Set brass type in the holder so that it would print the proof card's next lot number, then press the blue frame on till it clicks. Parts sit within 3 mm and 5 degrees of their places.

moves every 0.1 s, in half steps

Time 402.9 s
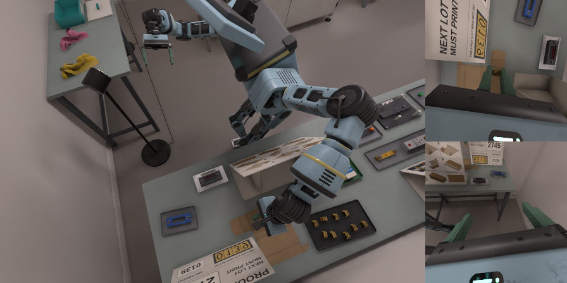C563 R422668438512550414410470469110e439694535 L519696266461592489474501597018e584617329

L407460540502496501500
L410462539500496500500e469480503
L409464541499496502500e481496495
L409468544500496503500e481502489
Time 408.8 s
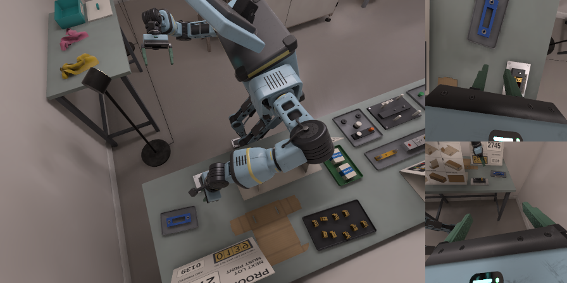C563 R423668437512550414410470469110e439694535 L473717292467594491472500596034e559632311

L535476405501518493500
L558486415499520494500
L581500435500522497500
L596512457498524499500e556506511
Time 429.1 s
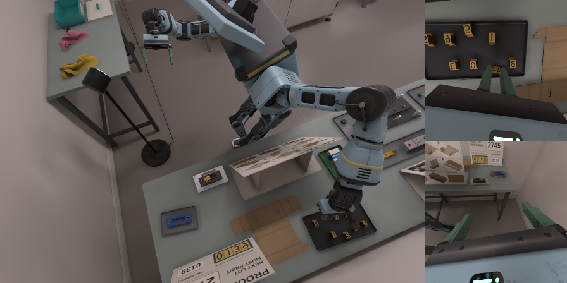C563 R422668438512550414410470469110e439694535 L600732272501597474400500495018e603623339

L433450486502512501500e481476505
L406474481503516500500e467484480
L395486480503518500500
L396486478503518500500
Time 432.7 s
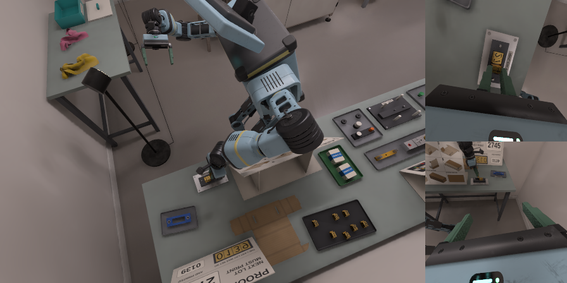C563 R422668438512550414410470469110e439695535 L480729320476597491464500593018e549623316

hold
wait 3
L500502500
L500506500499500502500
L500510500
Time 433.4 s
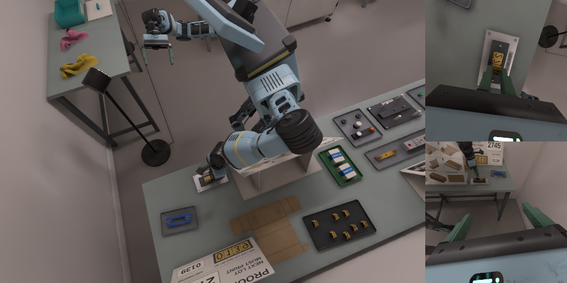C563 R422668438512550414410470469110e439695535 L480730320475596491464500593018e548623316

L502510501
L500510500
L500510500
L500510500
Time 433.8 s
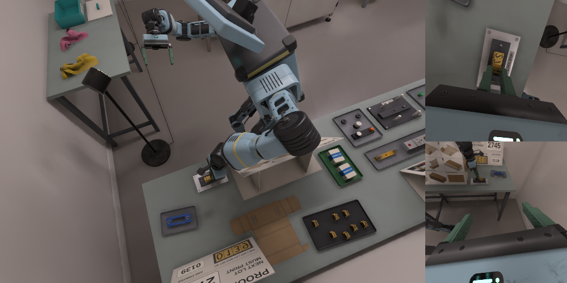C563 R422668438512550414410470469110e439695535 L480732320476597491464500593018e547624315

L500510500
L500508500
L500508500
L500510500
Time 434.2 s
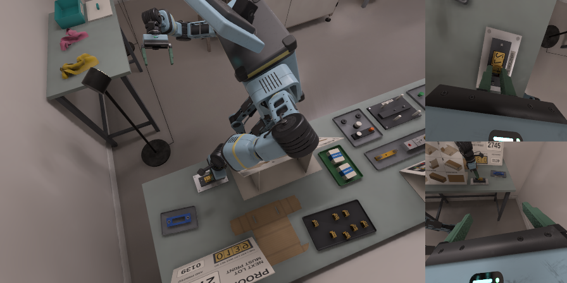C563 R422668438512550414410470469110e439695535 L480734320476597491464500593018e546625314

L498510499
L498510499
L498510499
L500508500
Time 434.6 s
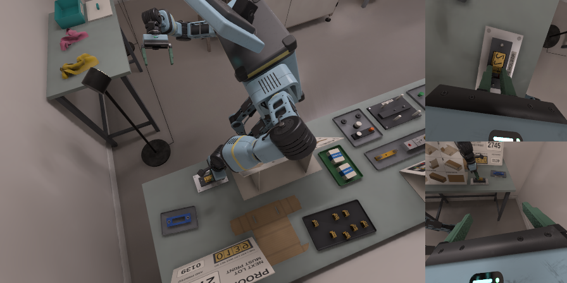C563 R422668438512550414410470469110e439695535 L480737320476597491464500593018e545627313

hold
hold
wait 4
L500500500498500499516
hold
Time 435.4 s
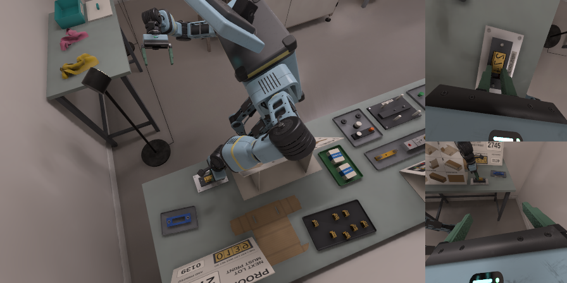C563 R422668438512550414410470469110e439695535 L480737320476597490464501593028e544627313

L500500500500500500500
hold
L500486500
L500462500
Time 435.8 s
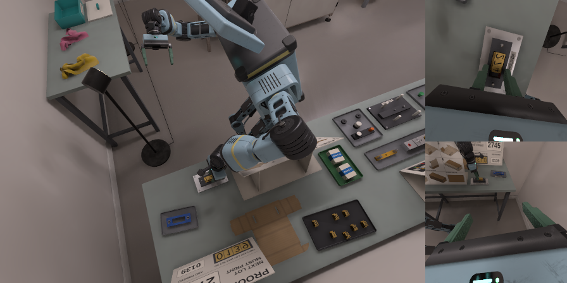C563 R422668437512550414410470469110e439695535 L480735320476597490464500593034e545627314

L500442487500496500500
L500432466501488498500
L499430442501478498500
L500436419501470498500
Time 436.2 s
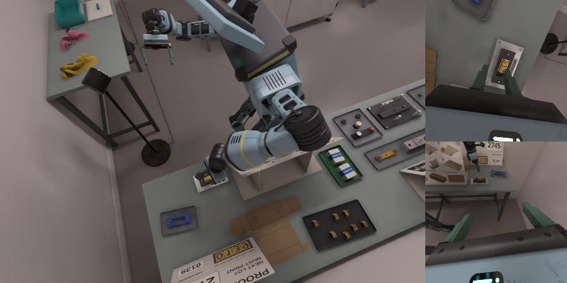C563 R422668438512550414410470469110e439695535 L480720311477597488453500588034e553621317

L502442408501464498500
L501444405501462498500
L505446410500464497500
L511452415500464497500
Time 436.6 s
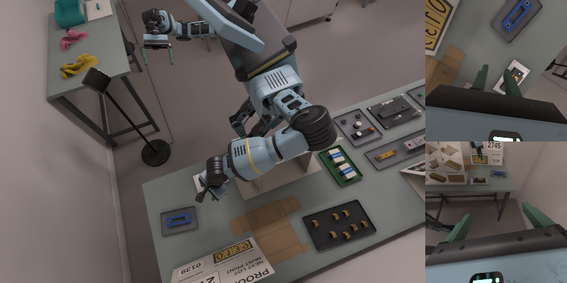C563 R422668438512550414410470469110e439695535 L481708290483597484430500572034e557621317

L520460423501462498500
L530468433501462498500
L539476444501462498500
L547486453501462498500
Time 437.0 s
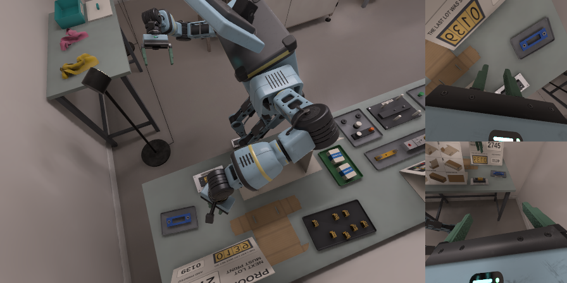C563 R422668438512550414410470469110e439695535 L488701277489598481413499549034e558621318

L555494462500462500500
L564502473498462499500
L571508481501464498500
L572510482501464498500
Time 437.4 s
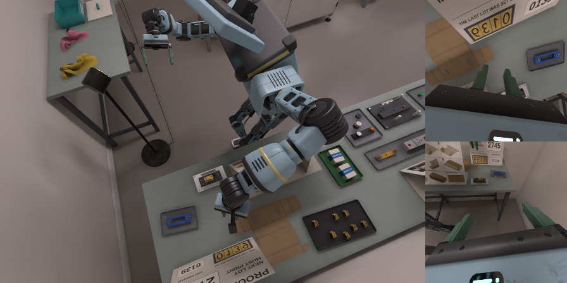C563 R422668438512550414410470469110e439695535 L502702271495598480402499522034e563618320

L574512483500462500500
L574512486500462500500
L574512486501464498500
L572512485501464498500
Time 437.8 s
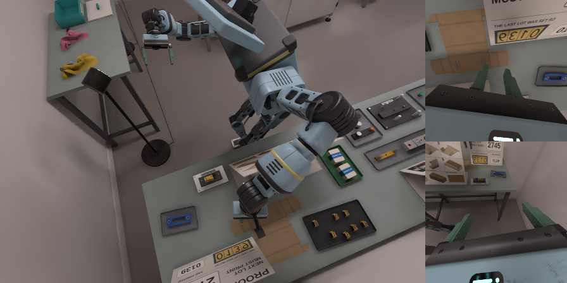C563 R422668438512550414410470469110e439695535 L518705267501598480400499493034e568616324

L574514486501462498500
L574514486503462500500
L572512485502464501500
L575512485500464500500
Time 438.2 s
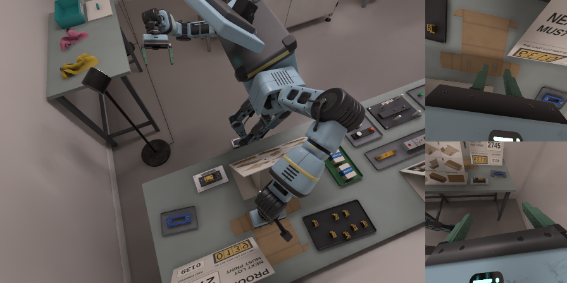C563 R422668438512550414410470469110e439695535 L535708264506598482406499465034e572615326

L574512486501462498500
L570512488501462498500
L569514490500462500500
L569514490500462500500
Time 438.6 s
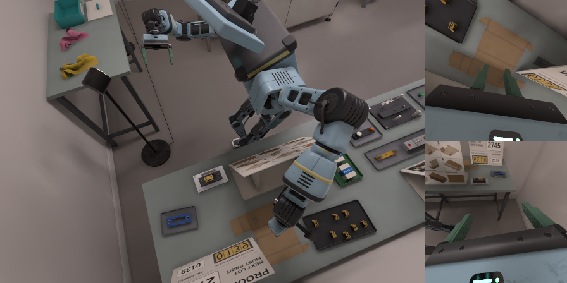C563 R422668438512550414410470469110e439695535 L550711261510598485420499440034e574615327

L567514491500464500500
L565514491500464500500
L565514491500462500500
L563516493500462500500
